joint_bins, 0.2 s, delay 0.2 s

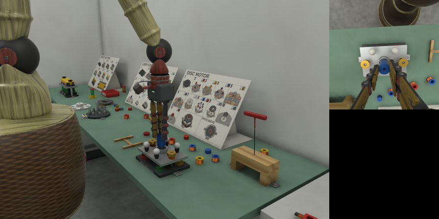R joints 21 4 41 106 0 28 -28, 445 -153 117, 1 0 -100, -13 99 0, 27. Torso joints 260. Base. Camera 98 -934 449, 40 87 -28, 91 -42 -1

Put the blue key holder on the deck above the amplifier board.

128 131 129 127 128 125 128 0 128 128 128 128
